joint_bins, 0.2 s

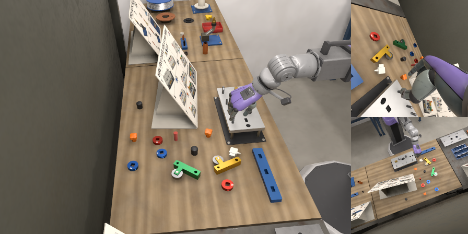R joints -2 95 91 -14 -61 -9, 720 -15 146, -3 -33 -94, 99 12 -8, 20, tips 15 20 122, 15 75 123, 6 36 87, -9 31 78, -18 32 71. Torso joints 649. Base. Camera 1060 698 834, -12 -74 -67, -98 20 -5

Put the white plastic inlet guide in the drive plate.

115 126 138 94 118 171 55 128 128 128 128 128 128 128 128 128 128 128 128 128 128 128 128 128 128 128
